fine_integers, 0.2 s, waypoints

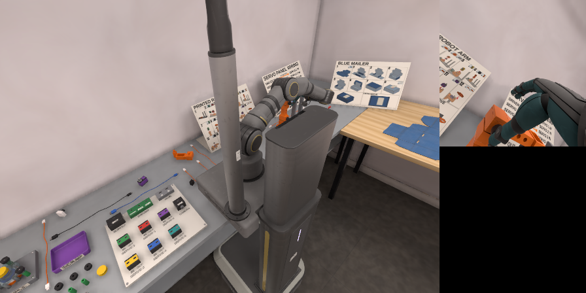R 254 -531 241, 68 2 -73, 72 -20 66, 78, tips 13 -6 105, 20 84 105, 6 84 105. Base. Camera -386 402 785, 66 -42 -62, -61 -78 -11
25420,-53117,24139,19848,16285,7992,7787,1272,-632,10452,2009,8427,10529,587,8404,10525,0,0,0

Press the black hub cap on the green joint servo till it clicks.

26085,-53190,24348,20306,17596,5719,7743,1315,-613,10445,2003,8431,10526,582,8420,10525,-4,-22,1
